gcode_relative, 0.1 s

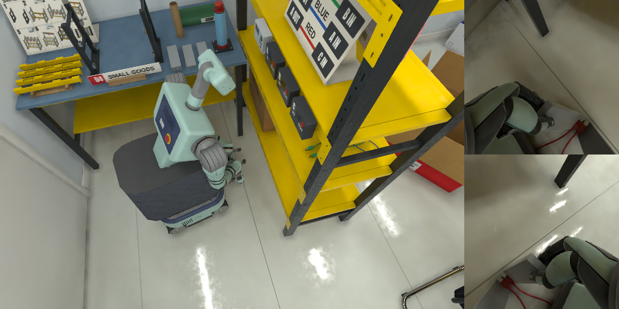R 359 -69 165, 10 49 -86, 2 -87 -50, 9, tips 13 28 104, 18 49 105, 4 50 105. L 365 72 165, 0 -49 -87, -6 -87 49, 9, tips 14 -28 104, 18 -49 105, 3 -49 105. Base. Camera 50 -790 1829, 18 47 -86, 90 -42 -5

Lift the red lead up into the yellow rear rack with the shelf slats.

T1 G91 G1 X-0.3 Y2.1 Z0.6 A0.8 B-0.2 C0.2 S0.0
T2 G91 G1 X-0.2 Y-1.9 Z0.6 A-0.6 B0.0 C0.0 S0.0
